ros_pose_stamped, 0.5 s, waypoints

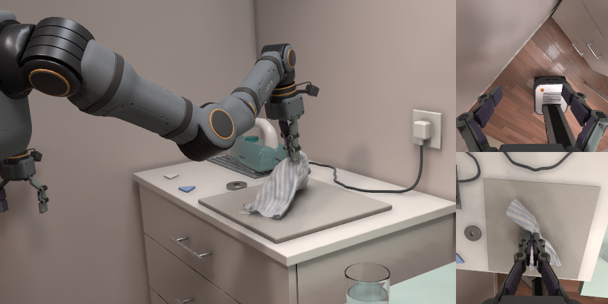R 594 -491 974, 16 -9 -98, -67 -75 -4, 2. L 532 216 833, 0 0 -100, 0 -100 0, 106. Camera -759 -712 1312, 94 26 -23, 25 -96 -7
right_pose: {position: {x: 0.5937, y: -0.4912, z: 0.9742}, orientation: {x: 0.930, y: -0.356, z: 0.089, w: 0.012}}
right_gripper: {position: 0.0020}
left_pose: {position: {x: 0.5320, y: 0.2157, z: 0.8335}, orientation: {x: -1.000, y: 0.000, z: 0.001, w: 0.001}}
left_gripper: {position: 0.1060}

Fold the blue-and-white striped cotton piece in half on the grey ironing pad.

right_pose: {position: {x: 0.5836, y: -0.5178, z: 0.9645}, orientation: {x: 0.931, y: -0.351, z: 0.094, w: 0.016}}
right_gripper: {position: 0.0000}
left_pose: {position: {x: 0.5321, y: 0.2159, z: 0.8333}, orientation: {x: -1.000, y: 0.000, z: 0.000, w: 0.001}}
